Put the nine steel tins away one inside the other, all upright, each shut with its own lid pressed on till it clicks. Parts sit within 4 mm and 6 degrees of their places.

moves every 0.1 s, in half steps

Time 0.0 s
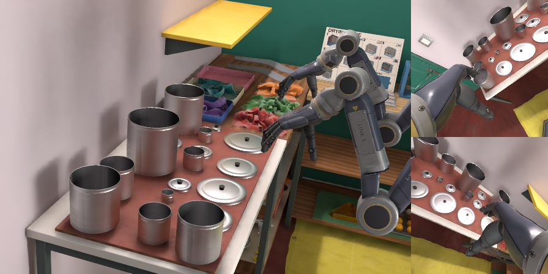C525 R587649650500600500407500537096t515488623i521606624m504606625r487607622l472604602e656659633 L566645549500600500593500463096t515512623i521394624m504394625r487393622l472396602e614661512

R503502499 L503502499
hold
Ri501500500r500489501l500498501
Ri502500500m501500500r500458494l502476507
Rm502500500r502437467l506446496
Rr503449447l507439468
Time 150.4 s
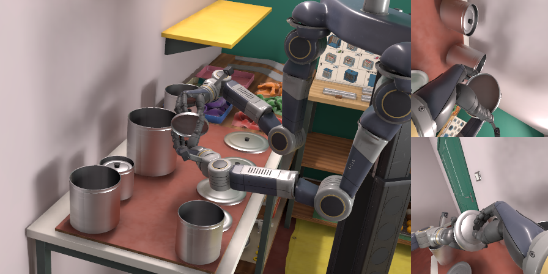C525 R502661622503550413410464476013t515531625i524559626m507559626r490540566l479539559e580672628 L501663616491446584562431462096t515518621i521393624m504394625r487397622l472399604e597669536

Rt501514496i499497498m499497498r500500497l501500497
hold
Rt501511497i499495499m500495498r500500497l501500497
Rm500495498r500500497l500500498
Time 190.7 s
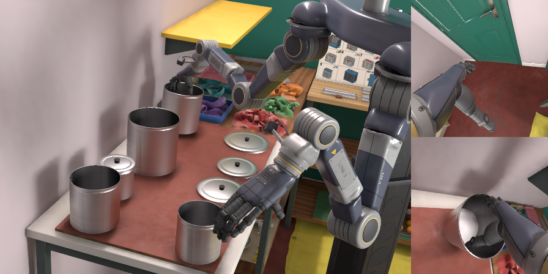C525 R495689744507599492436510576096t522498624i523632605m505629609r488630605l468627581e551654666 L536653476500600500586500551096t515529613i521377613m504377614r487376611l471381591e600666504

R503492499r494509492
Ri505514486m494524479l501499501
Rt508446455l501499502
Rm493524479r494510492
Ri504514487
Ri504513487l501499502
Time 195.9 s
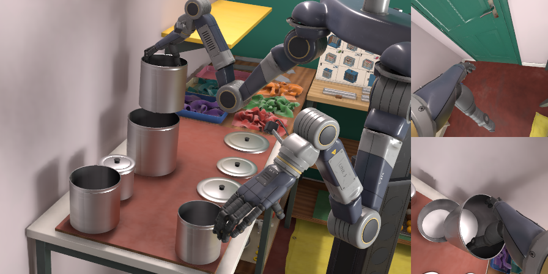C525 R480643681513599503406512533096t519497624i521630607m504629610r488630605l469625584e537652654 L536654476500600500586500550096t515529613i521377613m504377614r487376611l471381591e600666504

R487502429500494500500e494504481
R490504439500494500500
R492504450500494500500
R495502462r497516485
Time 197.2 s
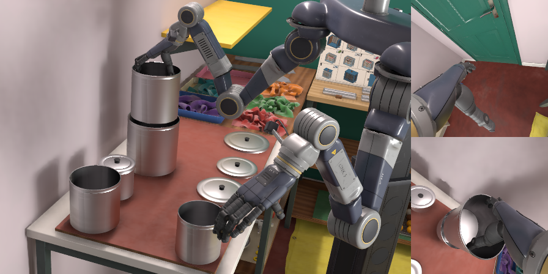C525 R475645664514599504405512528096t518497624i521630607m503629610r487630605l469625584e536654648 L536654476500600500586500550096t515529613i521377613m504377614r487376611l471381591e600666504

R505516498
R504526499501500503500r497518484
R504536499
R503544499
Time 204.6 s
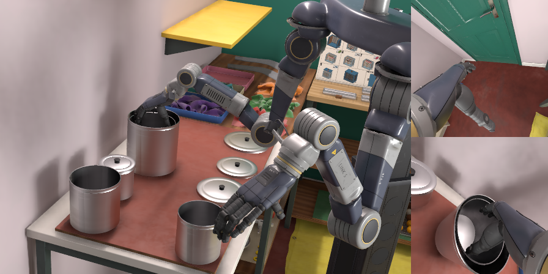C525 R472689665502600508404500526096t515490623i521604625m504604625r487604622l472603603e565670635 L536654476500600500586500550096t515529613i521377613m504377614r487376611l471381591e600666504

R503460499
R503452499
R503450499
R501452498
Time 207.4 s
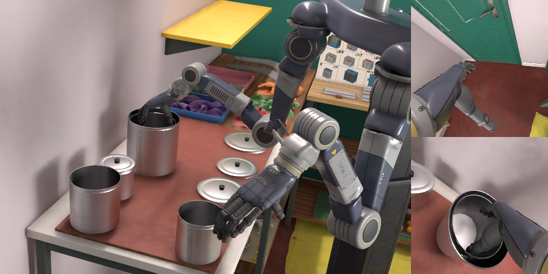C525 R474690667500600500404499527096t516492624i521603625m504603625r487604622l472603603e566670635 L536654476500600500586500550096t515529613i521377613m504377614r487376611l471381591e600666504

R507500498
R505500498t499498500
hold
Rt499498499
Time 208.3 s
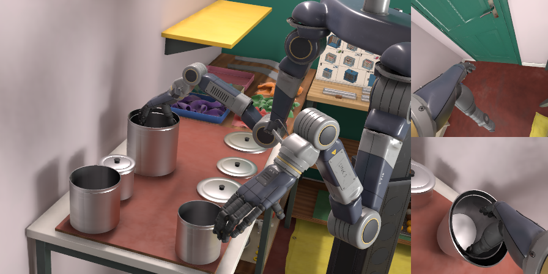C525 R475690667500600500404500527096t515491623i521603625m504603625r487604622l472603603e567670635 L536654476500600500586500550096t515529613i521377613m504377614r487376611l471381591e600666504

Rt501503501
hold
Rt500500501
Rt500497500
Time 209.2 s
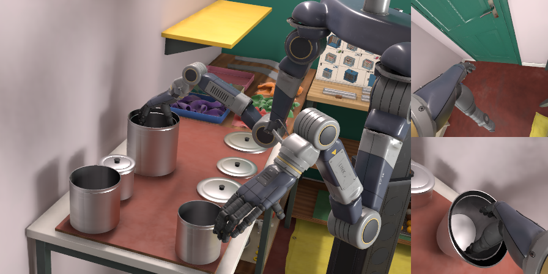C525 R474689667500600500404500527096t515491624i521603625m504603625r487604622l472603603e566670635 L536654476500600500586500550096t515529613i521377613m504377614r487376611l471381591e600666504

hold
hold
R501488498t500501500i500498500m500498500r500498500l500498501
R498472499t500504500i500497500m500495500r500496500l500499500
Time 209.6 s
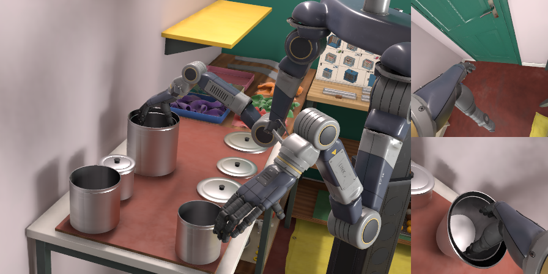C525 R474688667500600500404499527095t516492624i521601625m504602625r487603622l472602604e566670635 L536654476500600500586500550096t515529613i521377613m504377614r487376611l471381591e600666504

R497456497t500503501i500498500m500499500r500495500l500498501
R494446492t500509502i500498501m500498501r500494500l500496502e469488521
R489434477500498500500t499504500i500496500m500496500r500497500l500503499
R483432460501496498500t500506501i500496501m500497500r500497500l500498501
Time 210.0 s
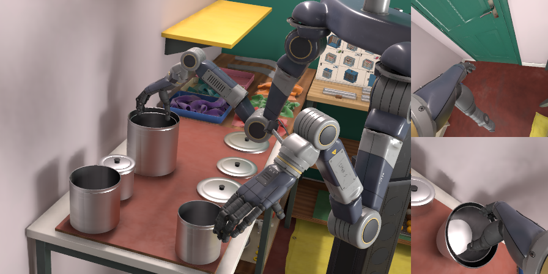C525 R472675664500600500403500526083t515499625i521597626m504598625r487597622l472601604e560668639 L536654476500600500586500550096t515529613i521377613m504377614r487376611l471381591e600666504

R475448434499492497500t500514501i500492501m500496500l500497502
R471470415499488496500t500500499i500499499m500497500r500497500l500502499
R470484406499484496500t500498499i500499499m500496500l500498501
R470488406499482496500i500501499
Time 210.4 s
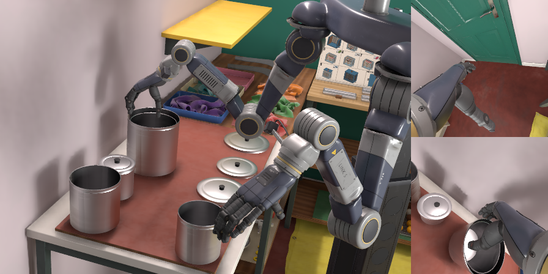C525 R465669646503600500401503517077t515501625i521594626m504594625r487594622l472599605e551665638 L536654476500600500586500550096t515529613i521377613m504377614r487376611l471381591e600666504

R470494406499482496500t500503500i500499500m500498500l500494503
R470498406499482497500t500499500i500501500m499500500l501500500
R472500405499484497500t500503500i500498500m500499500l500498501
R473502403499484497500t500497500i500499500m500501500
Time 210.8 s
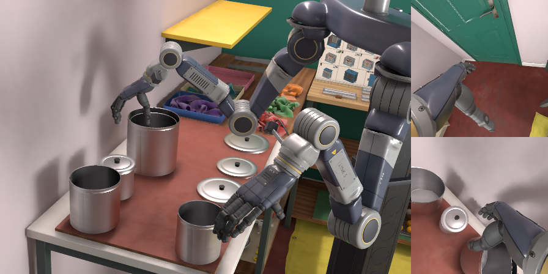C525 R458668625506600500400506504075t515503625i521593626m504593625r487594622l472596606e544662635 L536654476500600500586500550096t515529613i521377613m504377614r487376611l471381591e600666504

R473506403499484497500i500499500m501500500l500498501
R475508404501484498500
R475510404501484498500
R475514404498486499500
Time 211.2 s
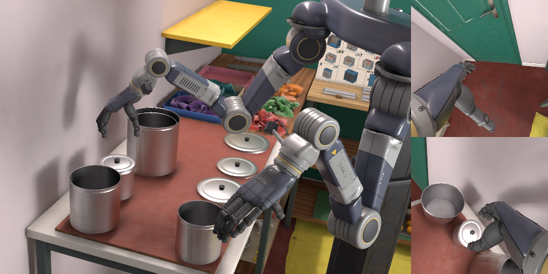C525 R451670604508600501401508492078t515500625i521593626m505593625r487594622l472595607e537657630 L536654476500600500586500550096t515529613i521377613m504377614r487376611l471381591e600666504

R476516406498486499500
R476520406500486500500m499500500
R476526408500488500500
R478534413500488500500
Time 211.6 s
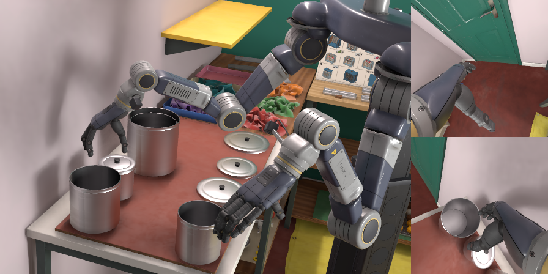C525 R445675584510600502402510482078t515500625i521593626m504593625r487594622l472595607e531652622 L536654476500600500586500550096t515529613i521377613m504377614r487376611l471381591e600666504

R482538432500490500500
R488538451500494500500
R493532466
R495524477499498502500
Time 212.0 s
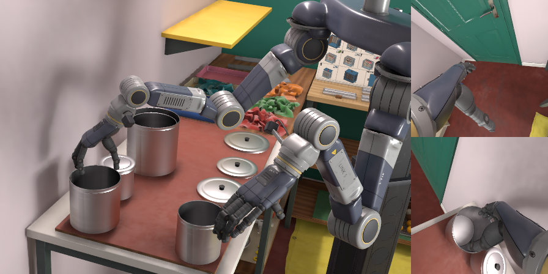C525 R442683574510599503403511478078t515500625i521593626m504593625r487594622l472595607e529649617 L536654476500600500586500550096t515529613i521377613m504377614r487376611l471381591e600666504

R498512487
hold
R504500499500500500500
R504500501
hold
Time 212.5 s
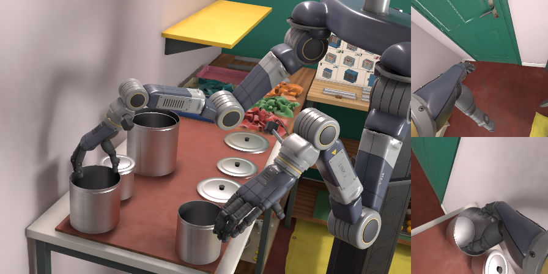C525 R442684573510599503403510477078t515500625i521593626m504593625r487594622l472595607e529649616 L536654476500600500586500550096t515529613i521377613m504377614r487376611l471381591e600666504

R504508499
R504516499
R504524499
R505528498
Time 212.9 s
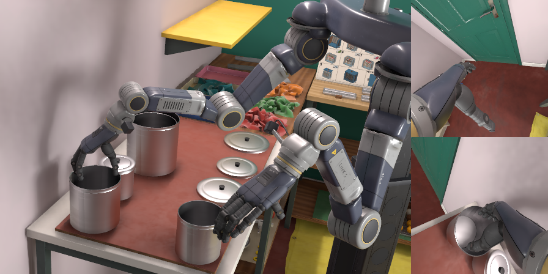C525 R442687574510599503403510477078t515500625i521593626m504593625r487594622l472595607e529650617 L536654476500600500586500550096t515529613i521377613m504377614r487376611l471381591e600666504

R505536498
R504540499
R504538499
R503534499t500495500i500505500m500505500r500505500l500504498
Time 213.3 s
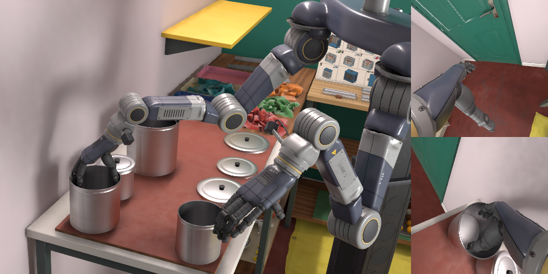C525 R442695573510599503403511477078t515500625i521593626m504593625r487594622l472595607e531651617 L536654476500600500586500550096t515529613i521377613m504377614r487376611l471381591e600666504

R503526499
R504518499i500505500m500505500r500505500l500504498
R504510499t500492498i500506499m500509500r500507500l500507497
Rt500494499i500503500m500505500r500505500l499506497
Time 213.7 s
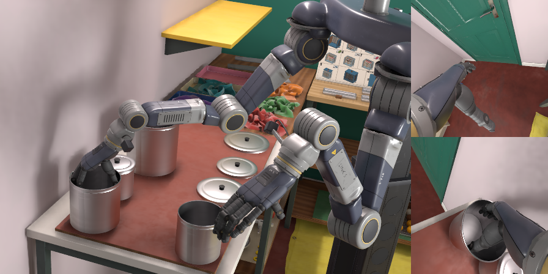C525 R442699573510599503403510477090t515495625i521600625m504600626r487601622l473598605e531652616 L536654476500600500586500550096t515529613i521377613m504377614r487376611l471381591e600666504

R506500500t500485494i500511496m501511497r500511497l500507496
R508500501t500486496i500504499m501505499r500502500l499503499
R508500501t501479491i500510495m500515494r500509496l500508494
R508500501t501470485i500513492m499520489r500511493l499513490
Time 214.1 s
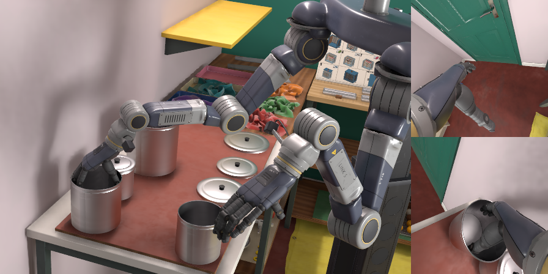C525 R443699574510599503403510477096t514495624i521608623m505603626r487609620l472605602e532652617 L536654476500600500586500550096t515529613i521377613m504377614r487376611l471381591e600666504

R508500501t503466481m499522487
R506500500t506462477m499522487r500509494l499511491
R506498500t507457475i501506496m499521488r500508495l498508493e494496506
R504496499t504452470i501506496m499523486r499509495l498508493
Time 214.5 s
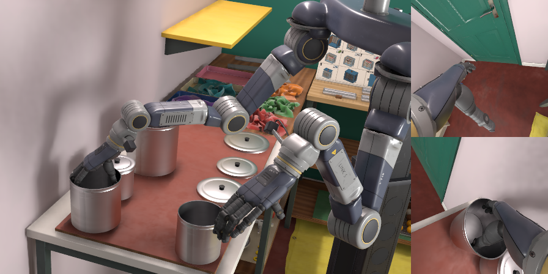C525 R444699574510599503403510477096t509500625i520616617m504611619r488616615l473612597e533653618 L536654476500600500586500550096t515529613i521377613m504377614r487376611l471381591e600666504

R504494499t500453472i501507496m500524486r499510495l498509492
R503492499t506465484i501505498m500514494r499506497l498506494
R503490499t509469488m500510497r499503498l499504496
R503488499t510469489i501503499m500508498r499502499l499503497
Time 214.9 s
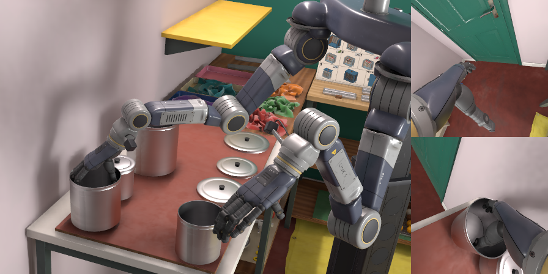C525 R444698574510599503403511477096t507502625i520618616m504613618r488618614l473613595e532653618 L536654476500600500586500550096t515529613i521377613m504377614r487376611l471381591e600666504

R503486499t508470489m500508498
R503488499t505469488i501501499m500507498
R504490501t504475491i501499500m500506498
R504490501t504478493
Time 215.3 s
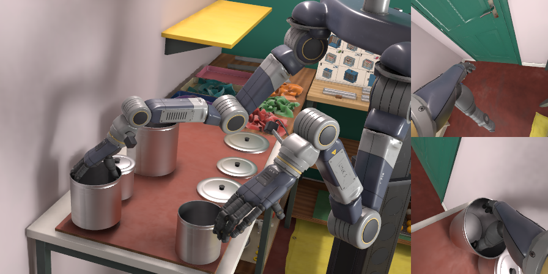C525 R444696574510599503403510477096t511500624i520617616m504612619r488616615l473612597e532653618 L536654476500600500586500550096t515529613i521377613m504377614r487376611l471381591e600666504

R503492499t504476492
R503492499i500501500m500508498
Rt504475491i500502499m500508497
Rt505474491
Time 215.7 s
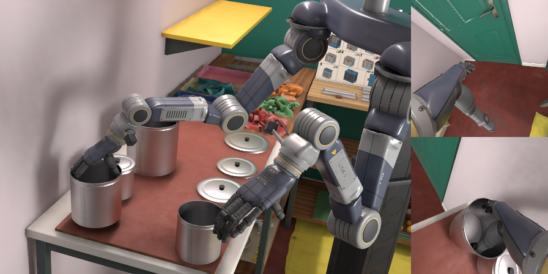C525 R444695574510599503403510477096t510500624i521616617m504612620r488616615l473611597e532652618 L536654476500600500586500550096t515529613i521377613m504377614r487376611l471381591e600666504

Ri500503499
Rm500509497
R503498497t505474491
R503492497
R503482499
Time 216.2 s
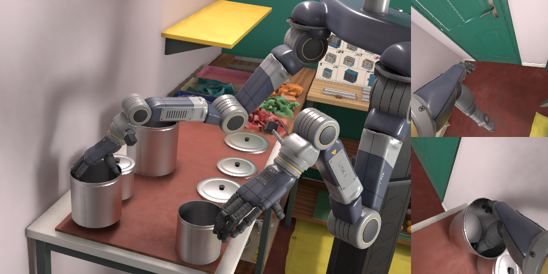C525 R444694574510599503403510477096t511500623i520617617m504612620r488616615l473611597e532652618 L536654476500600500586500550096t515529613i521377613m504377614r487376611l471381591e600666504

R502472501t504473491
R502462501500502500500
R504450499500504500500
R506440500500504500500i501503498
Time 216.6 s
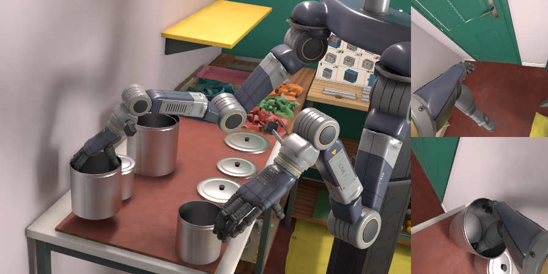C525 R444686574510599502403511479096t510500623i520617617m504612620r488616615l473612597e530651618 L536654476500600500586500550096t515529613i521377613m504377614r487376611l471381591e600666504

R507428505499506502500
R507420509501508503500
R510422519502508501500
R513426528500508500500
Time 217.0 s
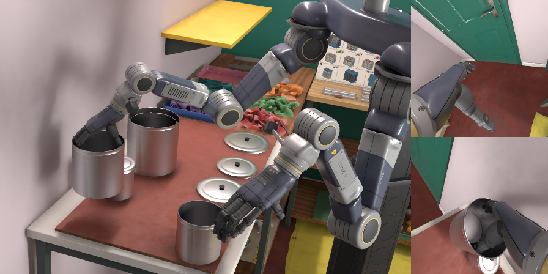C525 R445670577509600502402510484096t510500624i521616617m504612620r488616615l473612597e528648618 L536654476500600500586500550096t515529613i521377613m504377614r487376611l471381591e600666504

R517434540500508500500
R518440551500508500500
R519446560502508501500
R522452563502506501500
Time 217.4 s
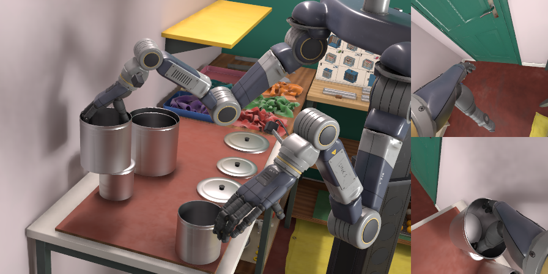C525 R448658586509600501401509489096t510500624i521616617m504612620r488616615l473612597e527647621 L536654476500600500586500550096t515529613i521377613m504377614r487376611l471381591e600666504

R525462566500506500500
R527470571501508498500
R528480576501510498500
R528488576502508501500
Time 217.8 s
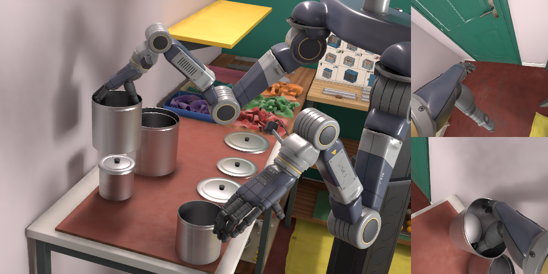C525 R454650603509600501401509496096t510500624i521616617m504612620r488616615l473612597e528649627 L536654476500600500586500550096t515529613i521377613m504377614r487376611l471381591e600666504

R528496576502508501500
R528498576500508500500e514514537
R529500578500508500500
R529500578502508501500
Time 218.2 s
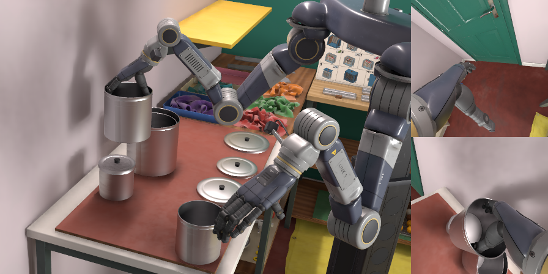C525 R459650621509600500400509502096t510500624i521616617m504612620r488616615l473612597e532653634 L536654476500600500586500550096t515529613i521377613m504377614r487376611l471381591e600666504

R528500576502508501500
R528500576500508500500
R531500575500508500500
R532500575502508501500
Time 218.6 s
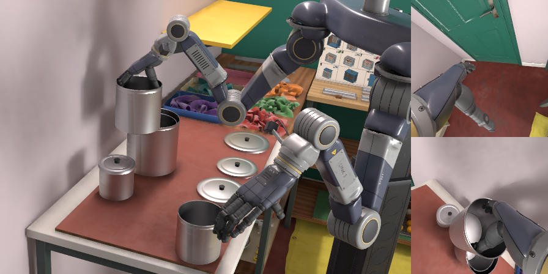C525 R465650638509600499401509508096t510500624i521616617m504612620r488616615l473612597e536656640 L536654476500600500586500550096t515529613i521377613m504377614r487376611l471381591e600666504

R531502575502508501500
R531502575500506500500
R529502568500506500500
R525500560502506501500
